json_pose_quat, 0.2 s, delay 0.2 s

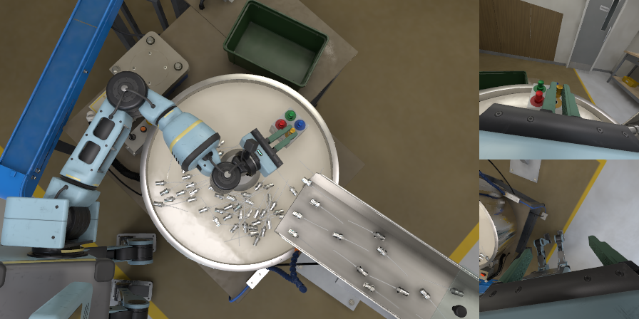R 395 -176 283, 0 0 -100, 0 -100 0, 110. L 620 496 126, 76 62 -19, 63 -77 0, 12. Base. Camera 498 290 1042, 0 14 -99, 100 5 0
{"right": {"position": [0.395, -0.176, 0.283], "rotation": [0.000, -1.000, 0.000, 0.000], "gripper": 0.110}, "left": {"position": [0.620, 0.496, 0.126], "rotation": [0.213, -0.727, -0.260, -0.599], "gripper": 0.012}, "base": [0.000, 0.000, 0.000]}

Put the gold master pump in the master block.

{"left": {"position": [0.620, 0.495, 0.104], "rotation": [0.212, -0.728, -0.259, -0.599], "gripper": 0.000}}
